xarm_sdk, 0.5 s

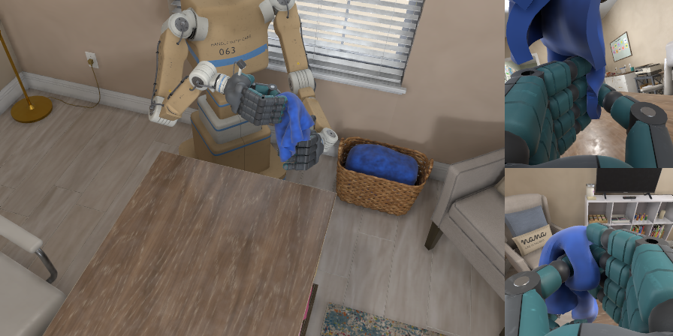R 718 -145 1161, 76 63 -17, 64 -77 1, 5, tips 0 -24 179, 43 7 183, 14 7 183, -14 7 183, -43 7 183. L 736 -106 950, 33 -86 40, -87 -44 -23, 0, tips 0 18 181, 43 -7 184, 14 -7 184, -14 -7 184, -43 -7 184. Camera 1728 -751 2145, -61 31 -73, 45 89 0
right.set_servo_cartesian([718.0, -144.6, 1161.0, 176.3, -80.3, 43.6])
right.set_gripper_position(30)
right.move_thumb(0.0, -24.0, 179.0)
right.move_index(42.7, 7.2, 183.2)
right.move_middle(14.2, 7.3, 183.2)
right.move_ring(-14.2, 7.2, 183.2)
right.move_little(-42.7, 7.2, 183.1)
left.set_servo_cartesian([736.3, -105.8, 949.9, -30.1, -62.2, 144.1])
left.set_gripper_position(0)
left.move_thumb(0.0, 18.3, 181.2)
left.move_index(42.7, -7.0, 184.0)
left.move_middle(14.2, -7.0, 184.1)
left.move_ring(-14.2, -7.0, 184.1)
left.move_little(-42.7, -6.9, 184.0)

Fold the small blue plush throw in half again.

right.set_servo_cartesian([674.8, -181.6, 1143.1, 175.5, -82.8, 48.6])
right.set_gripper_position(0)
right.move_thumb(0.0, -1.4, 169.8)
right.move_index(42.7, -2.7, 179.1)
right.move_middle(14.2, -2.6, 179.1)
right.move_ring(-14.2, -2.7, 179.1)
right.move_little(-42.7, -2.7, 179.1)
left.set_servo_cartesian([742.4, -85.2, 996.7, -56.1, -56.4, 169.8])
left.set_gripper_position(3)
left.move_thumb(0.0, -10.2, 167.4)
left.move_index(42.7, 5.1, 178.6)
left.move_middle(14.2, 5.1, 178.6)
left.move_ring(-14.2, 5.0, 178.6)
left.move_little(-42.7, 5.1, 178.6)
